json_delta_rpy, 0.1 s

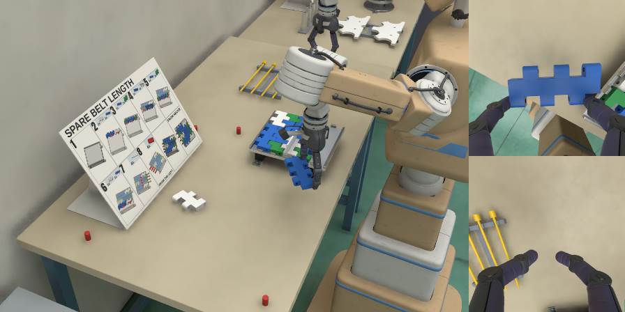R 441 -308 1002, 0 0 -100, -98 18 0, 24, tips 0 -21 146, 0 20 146. L 256 275 972, 0 1 -100, 61 -79 0, 91, tips 0 55 146, 0 -52 147. Base. Camera -62 1286 1830, 37 -70 -61, -88 -47 0

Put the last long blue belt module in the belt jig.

{"left": {"position": {"x": -1.7, "y": -8.6, "z": 0.5}, "rotation": {"roll": 0.6, "pitch": -0.3, "yaw": -3.8}, "grip": 0.60}}
